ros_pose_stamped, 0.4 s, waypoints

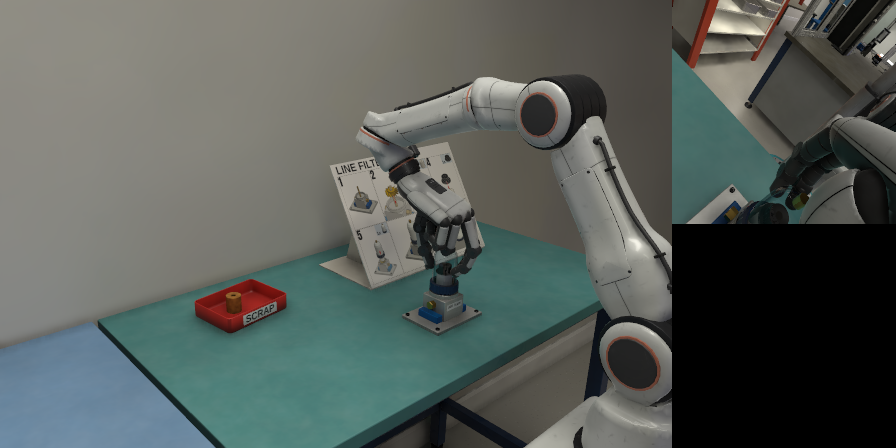R 524 -115 122, -3 -2 -100, -96 -27 3, 41, tips 21 35 176, 34 98 178, 8 97 177, -15 61 80, -31 59 72. Base. Camera -217 821 614, 71 -62 -33, -66 -76 0
pose: {position: {x: 0.5241, y: -0.1154, z: 0.1216}, orientation: {x: 0.796, y: -0.605, z: -0.007, w: 0.016}}
gripper: {position: 0.0405}
thumb: {thumb_x: 0.0212, thumb_y: 0.0354, thumb_z: 0.1759}
index: {index_x: 0.0337, index_y: 0.0979, index_z: 0.1776}
middle: {middle_x: 0.0079, middle_y: 0.0966, middle_z: 0.1774}
ring: {ring_x: -0.0148, ring_y: 0.0608, ring_z: 0.0795}
little: {little_x: -0.0314, little_y: 0.0592, little_z: 0.0724}
base: {forward: 0.0000, left: 0.0000, turn_left: 0.000}

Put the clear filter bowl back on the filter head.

pose: {position: {x: 0.5245, y: -0.1161, z: 0.1197}, orientation: {x: 0.479, y: -0.877, z: -0.017, w: 0.006}}
gripper: {position: 0.0257}
thumb: {thumb_x: 0.0240, thumb_y: 0.0627, thumb_z: 0.1681}
index: {index_x: 0.0317, index_y: 0.0848, index_z: 0.1745}
middle: {middle_x: 0.0088, middle_y: 0.0838, middle_z: 0.1731}
ring: {ring_x: -0.0143, ring_y: 0.0605, ring_z: 0.0799}
little: {little_x: -0.0307, little_y: 0.0591, little_z: 0.0724}
base: {forward: -0.0001, left: -0.0001, turn_left: 0.000}
